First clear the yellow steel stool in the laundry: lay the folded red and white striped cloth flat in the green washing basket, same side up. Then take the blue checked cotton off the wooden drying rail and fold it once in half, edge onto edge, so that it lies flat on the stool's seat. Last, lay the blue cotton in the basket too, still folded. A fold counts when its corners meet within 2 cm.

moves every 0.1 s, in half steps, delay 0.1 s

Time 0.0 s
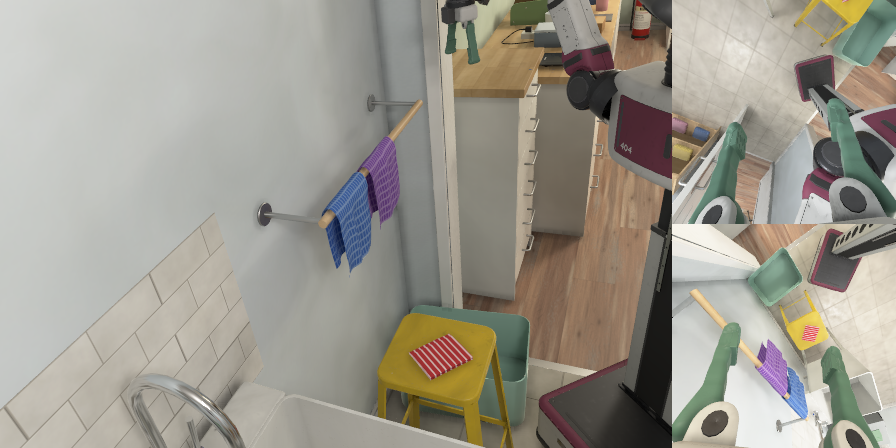C532 R567612605500600500534500406100e626572612 L634613439500600500466500594100e693571438

hold
R500526498493498495500
R500568498481492488496
R494596493472488483500
R489602486470486484500
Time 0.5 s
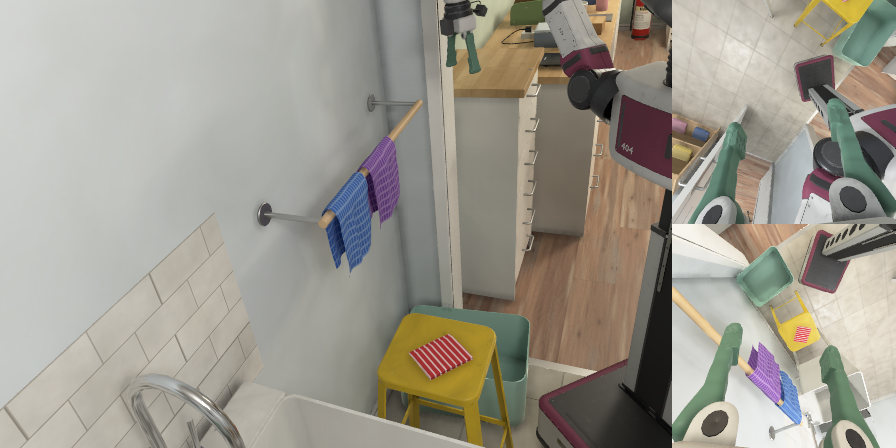C532 R567622604506599491537489408096e624577618 L634613438500600500466499594100e693571438

R486598472471484488500e444612571
R483592457474482491496e444616553
R477584441474482495500
R473574430476484501497
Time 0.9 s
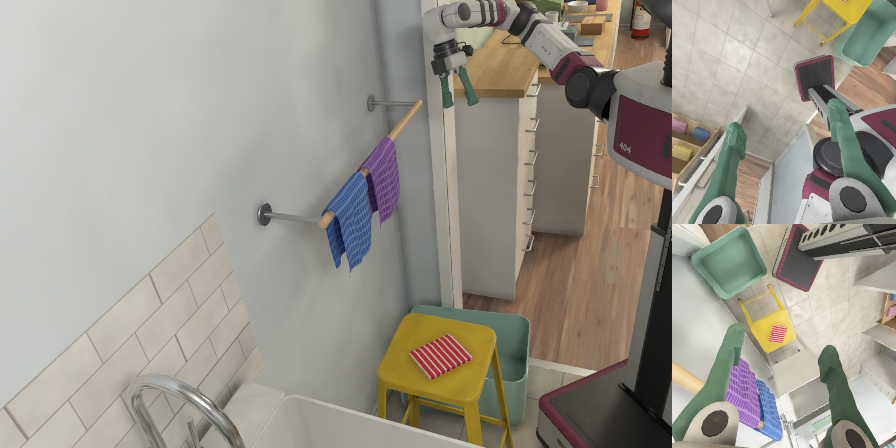C532 R563644597518594471547466418092e612601633 L634612439500600500466500594100e693571438

R467566423475486505500
R463558420475488505500
R458550417475490507500
R455542413476494511496
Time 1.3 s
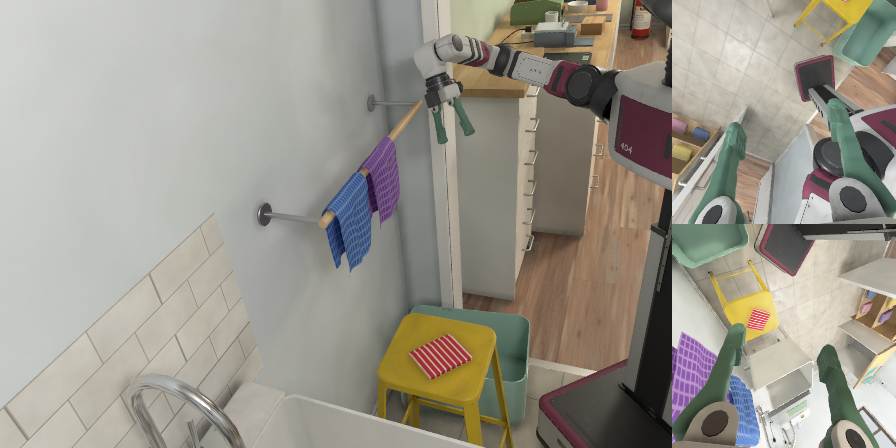C532 R556658579520587456556453432089e598627633 L634613439500600500466500594100e693571438

R454532410476498511500
R452526408476500511500
R450520408476504513500
R448516409478508513496
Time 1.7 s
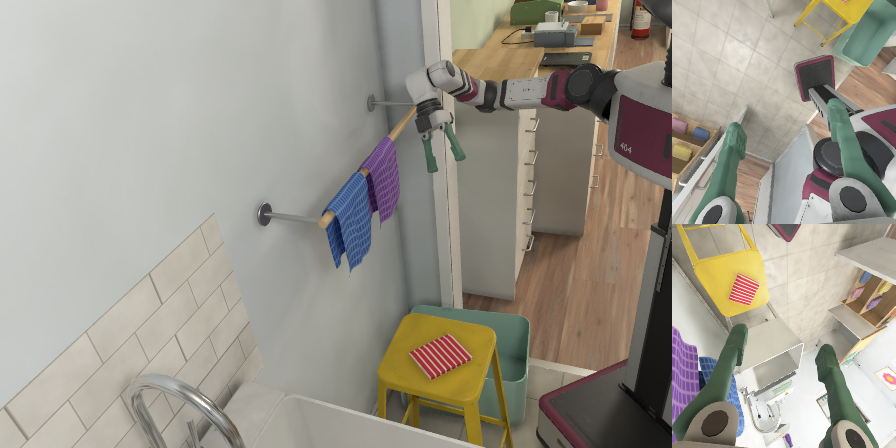C532 R546665559515579440561446443085e587647622 L634613439500600500466500594100e693571438

R444514410480510510500
R442514412479514508500
R440514412481516508500
R437516415485520507496
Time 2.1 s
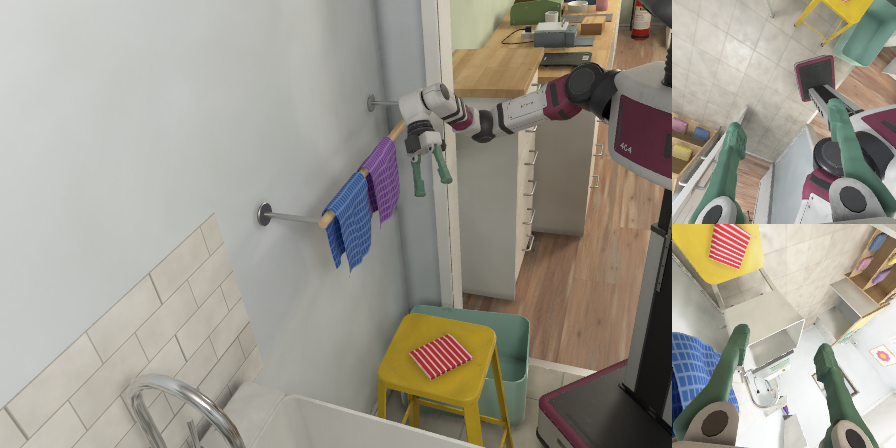C532 R532668536503568427560440447081e578663600 L634613439500600500466500594100e693571438

R438522419489522506500
R436530422493524506497
R438540427501526504500
R438552431507528505497
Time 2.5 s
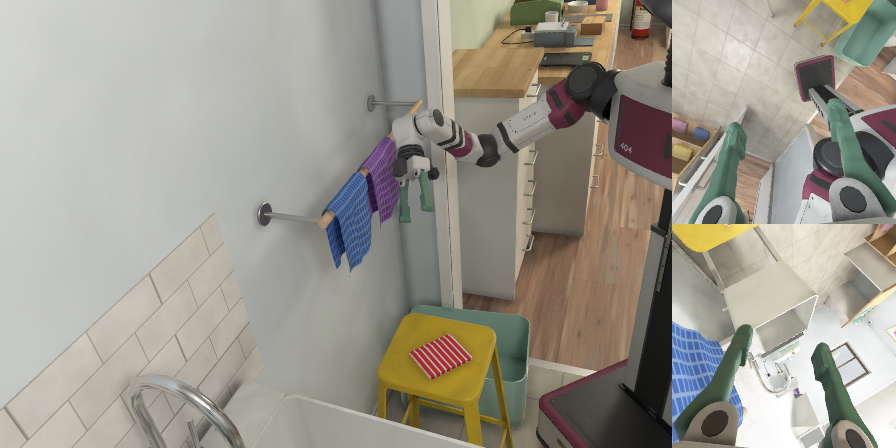C532 R519674517489564424553439441075e576670578 L634613439500600500466500594100e693571438

R444566440513528505500
R455576450521528504500
R466580466529524504500
R477578478534518507497
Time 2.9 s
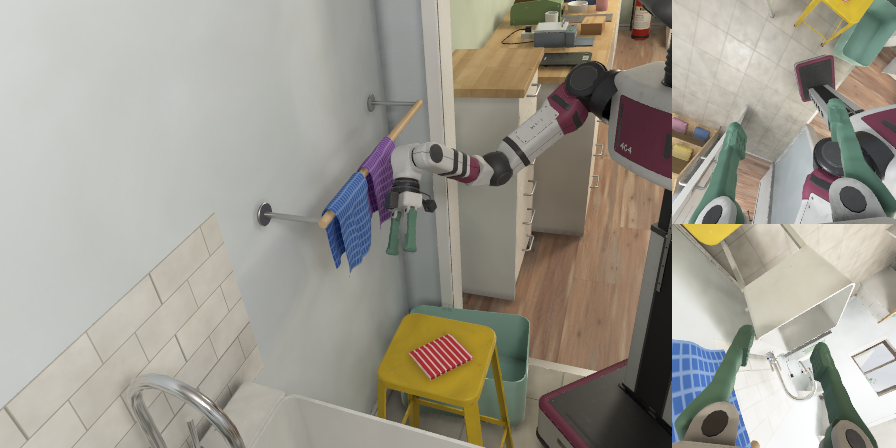C532 R510687506476571434543447427072e577671562 L634613439500600500466500594100e693571438

R486574491536512507500
R494568499538508506500
R497560507539506508500
R501554512539502508497
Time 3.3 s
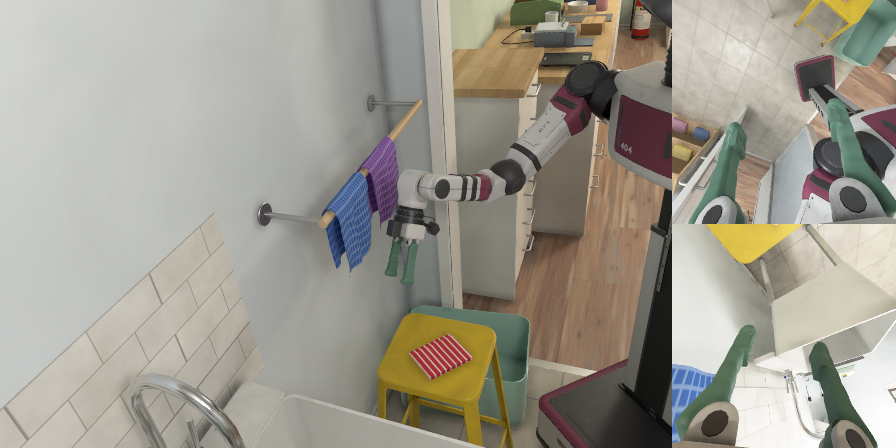C532 R507703503468585457539471413069e581670548 L634613439500600500466500594100e693571438

R505550513537500509500
R505542515537496509500
R505530513528496504500
hold
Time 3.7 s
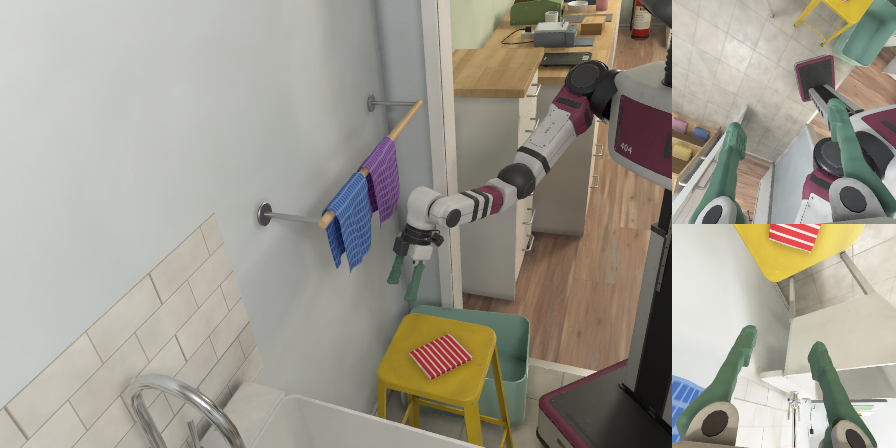C532 R508712505463591480542497409066e584669540 L634613439500600500466500594100e693571438

hold
hold
hold
hold
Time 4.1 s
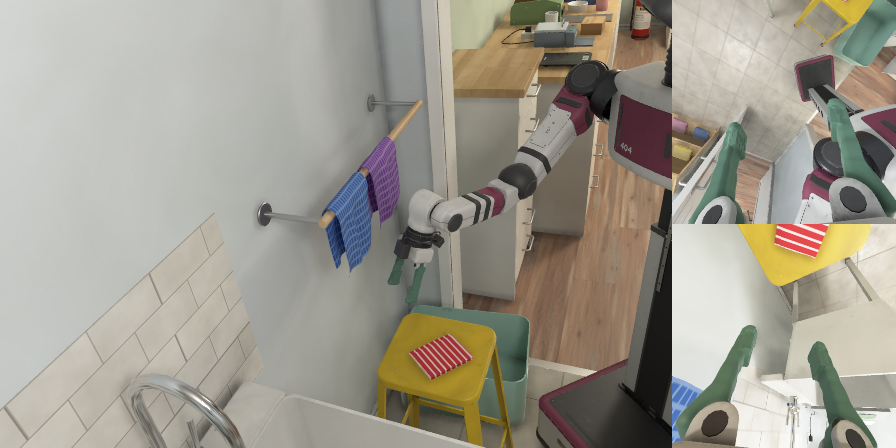C532 R508713505463591482542499409066e585669539 L634613439500600500466500594100e693571438

hold
R500508500e500506500 L500506500e500506500
R500518500e500518500 L500516500e500518500
R500526500e500528500 L500528500e500528500
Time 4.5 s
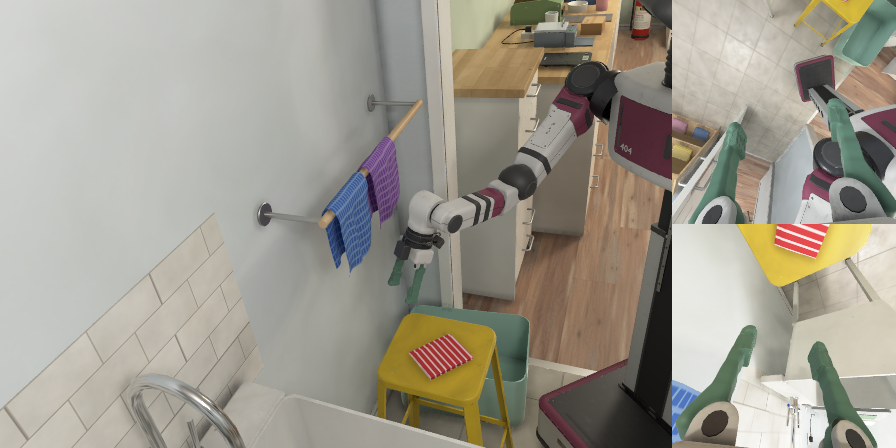C532 R508715505463591482542499409066e585669539 L634614439500600500466500594100e693572438

R500534500e500536500 L500536500e500536500
R500544500e502540500 L500544500e502542498
R500552500e502542500 L500550500e501544496
R500548500e502540500 L500548500e501544496
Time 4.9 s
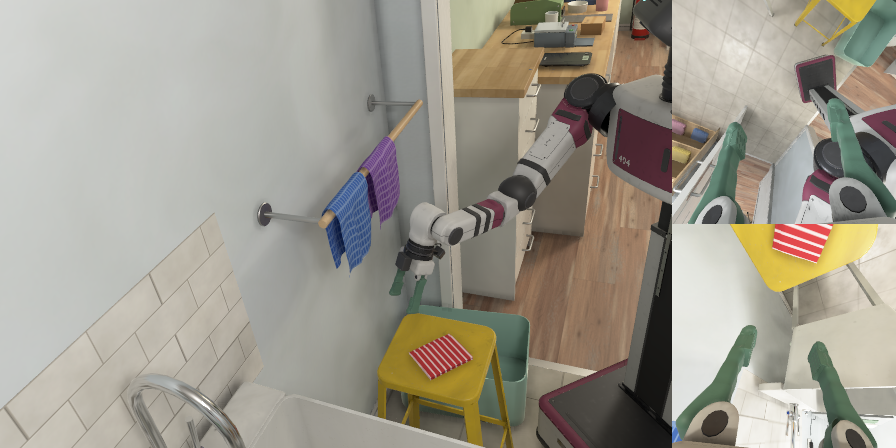C532 R508723506463591482542499409066e585677539 L634623439500600500466500594100e693580438

R500542500e500540500 L500542500e502540498
R500536500e500540500 L500536502e500538502
R500536502e500540500 L500536502e500540502
R500538502e500540500 L500538500e500540500
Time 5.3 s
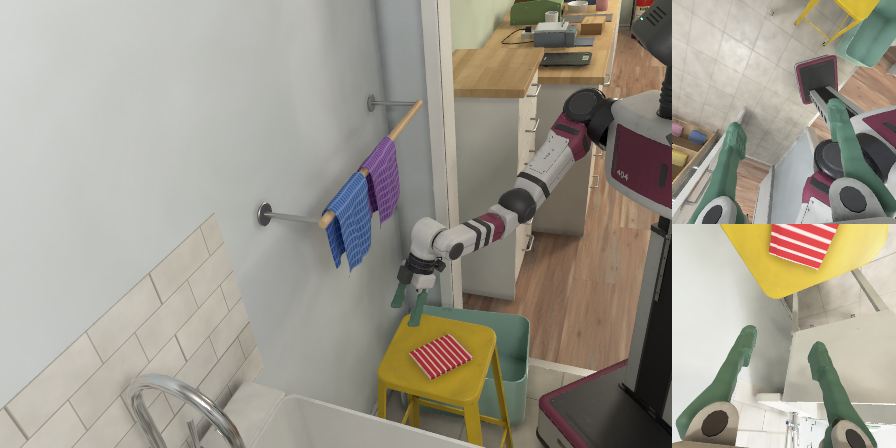C532 R508733505463591482542499409066e585686539 L634632439500600500466500594100e693589437

R500542500e500540498 L500540500e500540498
R500540500e500540498 L500540500e500540500
R500538500e500540498 L500540500e500540500
R500540500e500540498 L502540500e500540500
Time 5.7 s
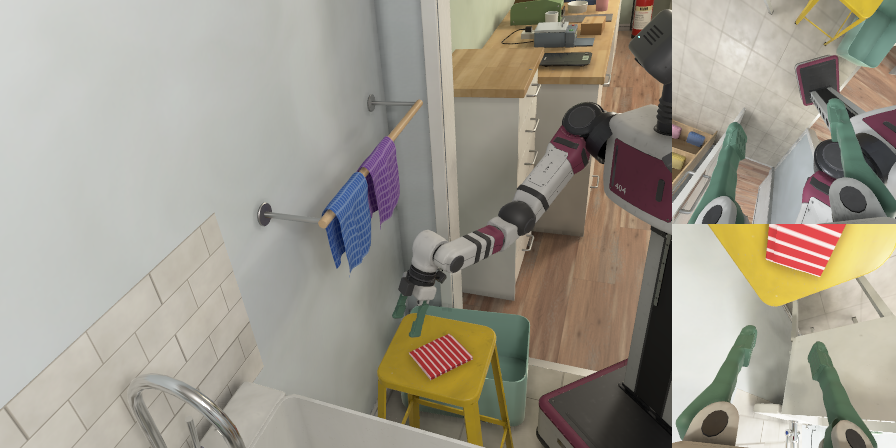C532 R508743505463591482542499409066e585697539 L634643439500600500466500594100e693600437

R500540500e500540498 L502540502e500540500
R500538500e500540500 L500538502e500540502
R500540500e500540500 L500538500e500540502
R500540500e500540500 L500540500e500540500
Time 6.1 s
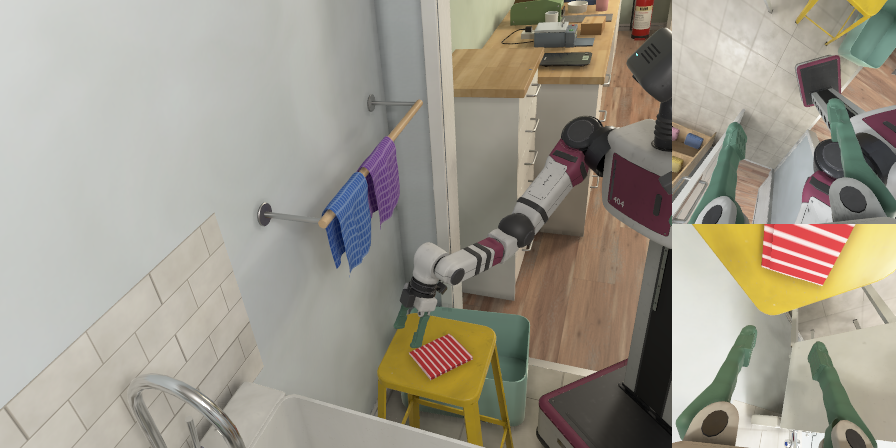C532 R508751505463591482542499409066e585704539 L634650439500600500466500594100e693607437

R500540500e500540500 L500540500e500540500
R500538500e500540500 L500538500e500540500
R500536502e500540500 L500536500e498538502
R500530502e500538500 L500530500e499536504
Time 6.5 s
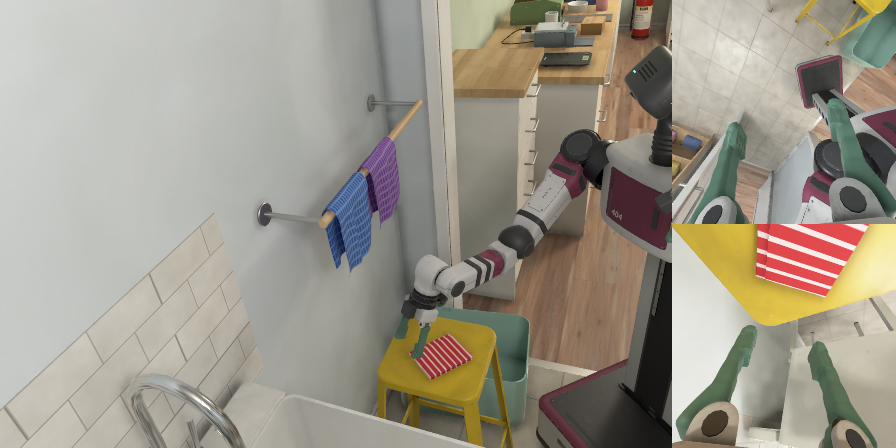C532 R508760505463591482542499409066e585713539 L634659439500600500466500594100e693616437

R500520500e500530498 L500520500e499528506
R500508500
hold
hold
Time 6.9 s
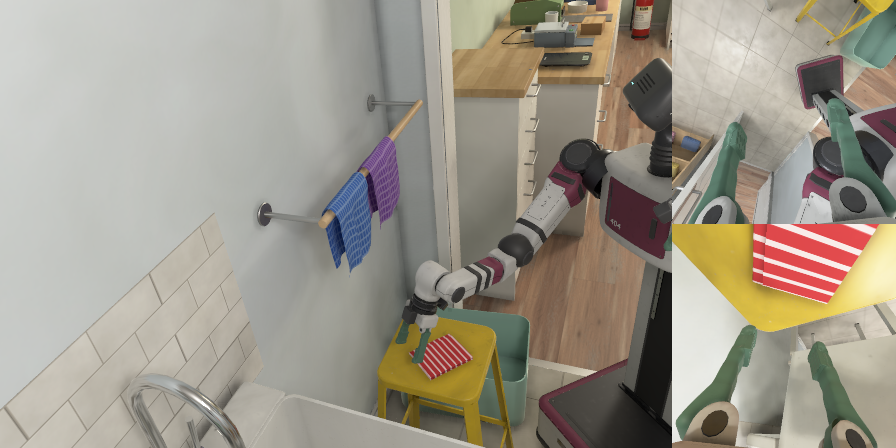C532 R508763505463591482542499409066e585719539 L634663439500600500466500594100e693622438

hold
L500502500
R500504500
R500522500
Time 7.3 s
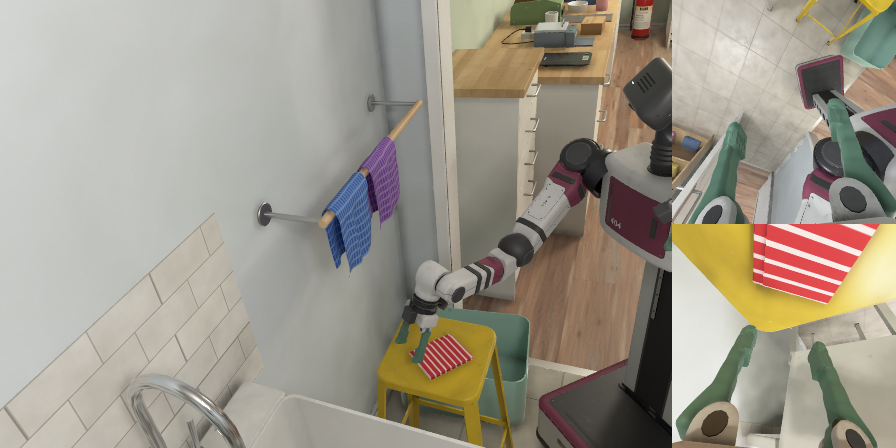C532 R508764506463591482542499409066e585719539 L634663439500600500466500594100e693621438

R500546500
R500554502
R500550502500500502500
R500540500
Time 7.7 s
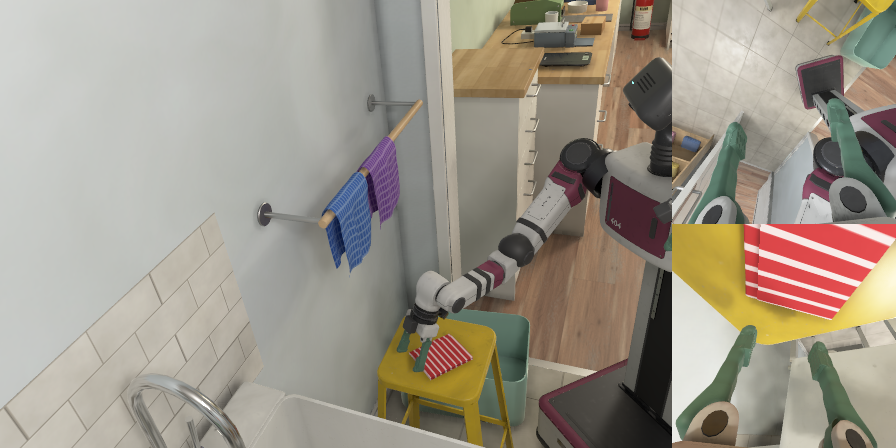C532 R508773506463591483542500409066e585719539 L634663439500600500466500594100e693622438

R500532500
R500528500500500500500
R500526500
R500518500
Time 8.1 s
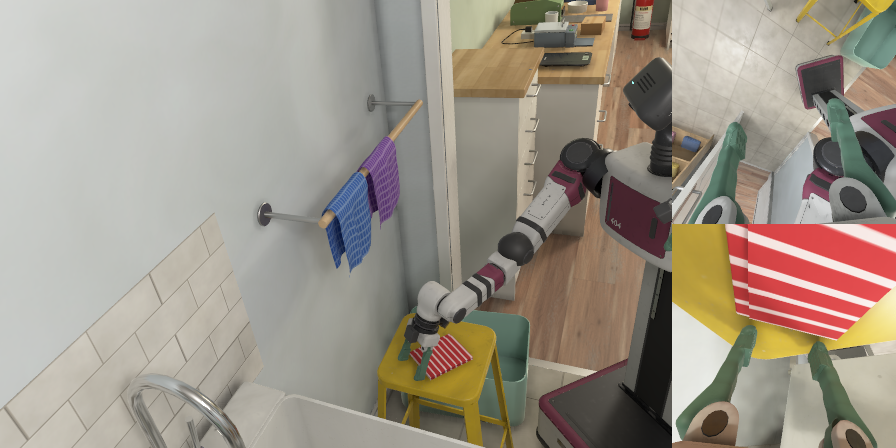C532 R508781506463591483542500409066e584717537 L634663439500600500466500594100e693621438

hold
hold
hold
R507504503
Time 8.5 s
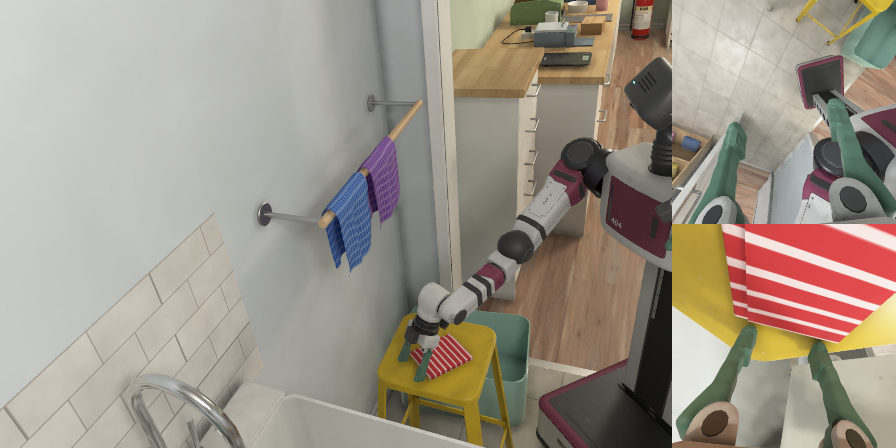C532 R508781506462591483542500409066e583716537 L634663439500600500466500594100e693622438

R513500505
R526500509500496498500
R540500514502490498500
R544500515503484495500
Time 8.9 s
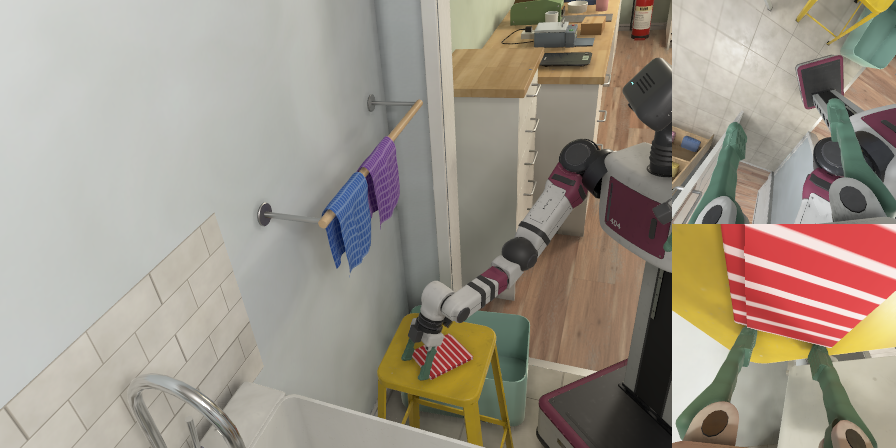C532 R512781507464591482544500410066e587723539 L634663439500600500466500594100e693622438

R544500513503476495500
R542502514503472495500
R540502516503472493500
R540500516503474493500
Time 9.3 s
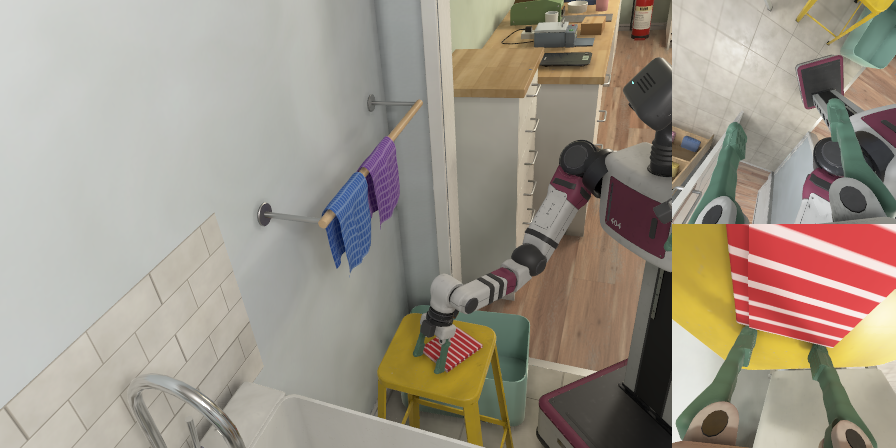C532 R522781511471593478562500421066e595734544 L634663439500600500466500594100e693621438

R539500520503474495500
R539500520505472495500
R538500523505472495500
R536502525505474495500
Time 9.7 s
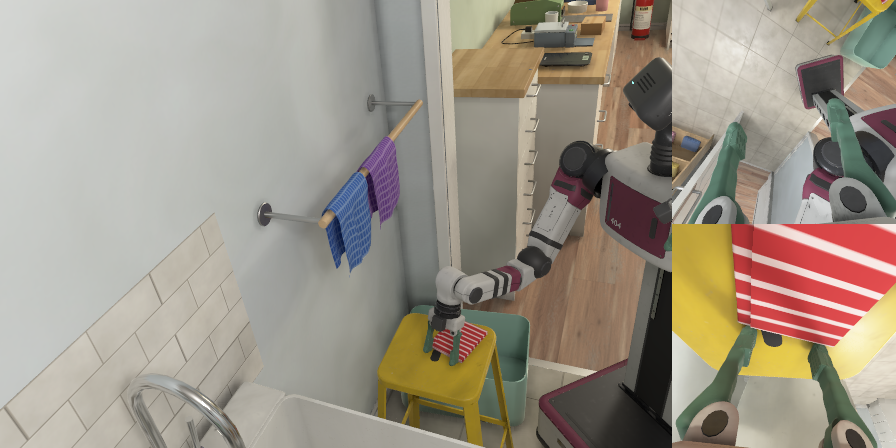C532 R530781515478594476575501434066e599737547 L634663439500600500466500594100e693621438

R534502527505474495500
R533500528505472495500
R528496527503474495500
R518476519502484498500
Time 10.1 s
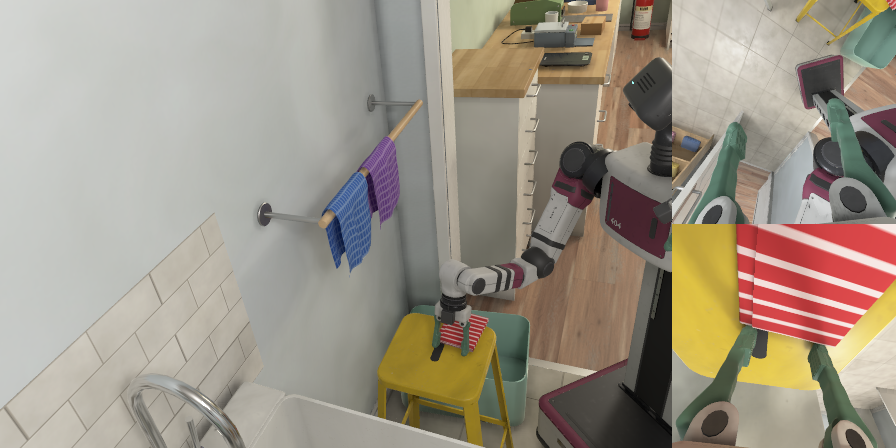C532 R537781521486596476587500451066e602741550 L634663439500600500466500594100e693622438

R508454507500494500500
R504456507499492506500
R505470515496484511500
R510484520493478514500
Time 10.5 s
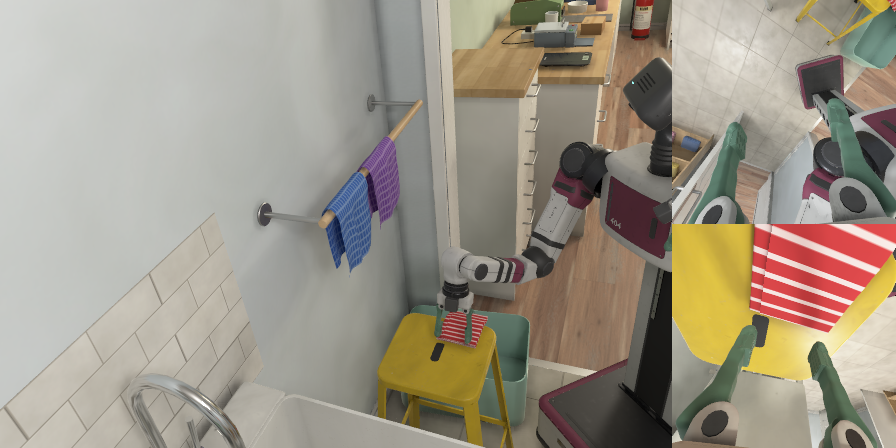C532 R540772524484595473592504460066e603742553 L634663438500600500466500594100e693622438

R513490524492476518500
R513492524492474518500
R511492524492472518500
R511492524490474519500
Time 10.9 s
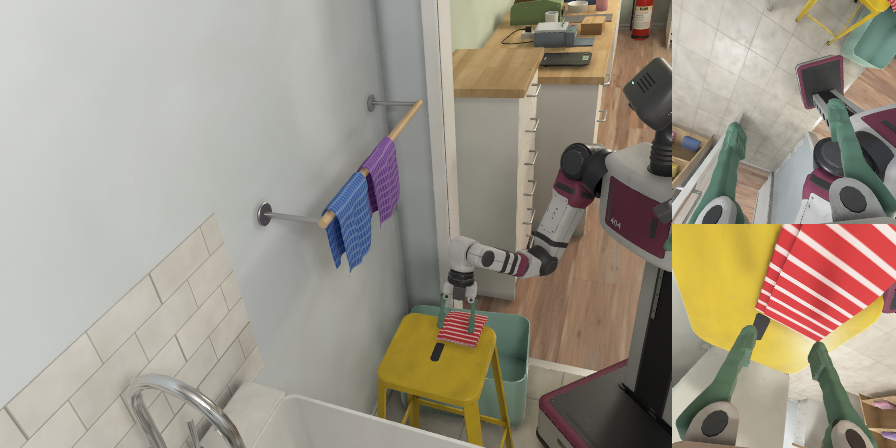C532 R542770529478591465596514476066e608746559 L634663439500600500466500594100e693622438

R513494524490474519500
R514494526492474520500
R512494526492476522500
R513496524492476522500
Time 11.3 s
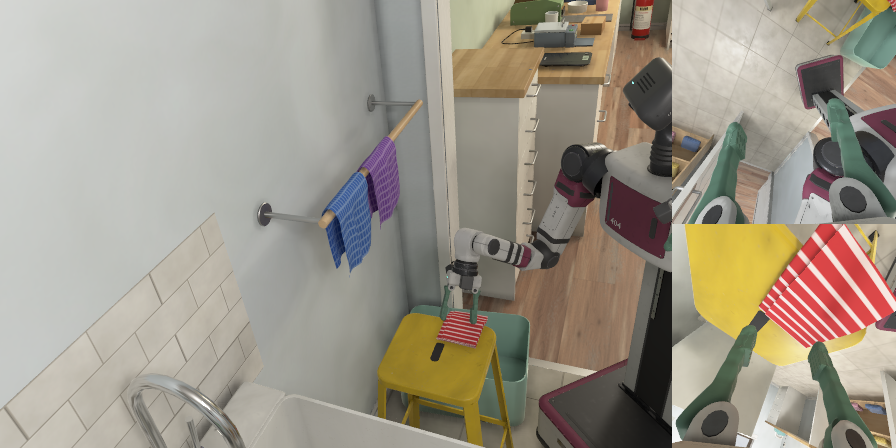C532 R545768535473584454596528494066e613749570 L634663439500600500466500594100e693622438

R513496524494476522497
R514496526494478522500
R514498526492478522496
R514500526493478524500
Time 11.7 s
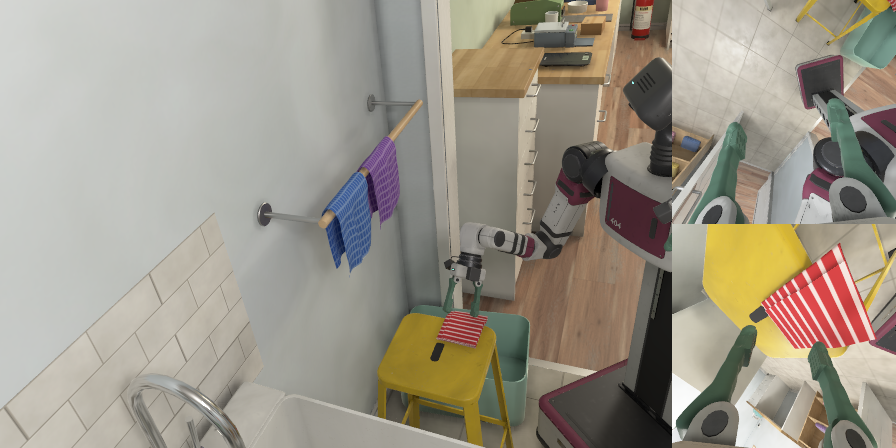C532 R548768541467576444588546511064e621751586 L634663439500600500466500594100e693622438

R514500526495478526495
R514500526495478526500
R514500526493480526500
R514500526494480528500
